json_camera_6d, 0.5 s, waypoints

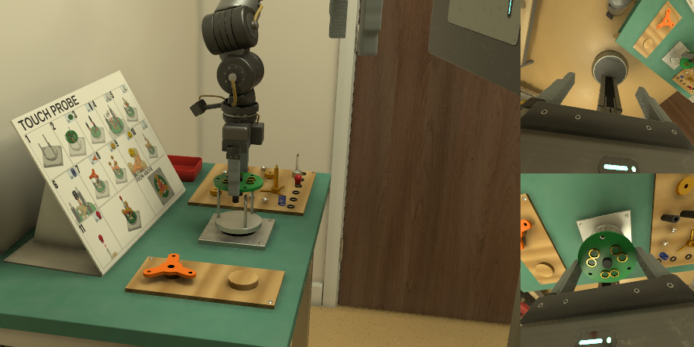R -42 12 1385, -3 94 34, 13 -33 94, 95. L 110 -166 871, -3 94 34, -18 -34 92, 110. Camera 592, 3 -94 -34
{"right": {"position": [-0.042, 0.012, 1.385], "rotation": [-0.991, -0.073, 0.112, 0.130, -0.329, 0.935], "gripper": 0.095}, "left": {"position": [0.110, -0.166, 0.871], "rotation": [-0.983, 0.036, -0.182, -0.184, -0.343, 0.921], "gripper": 0.110}}

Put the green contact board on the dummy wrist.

{"right": {"position": [-0.042, 0.024, 1.389], "rotation": [-0.991, -0.080, 0.109, 0.130, -0.329, 0.935], "gripper": 0.085}, "left": {"position": [0.110, -0.166, 0.871], "rotation": [-0.982, 0.037, -0.184, -0.185, -0.343, 0.921], "gripper": 0.110}}
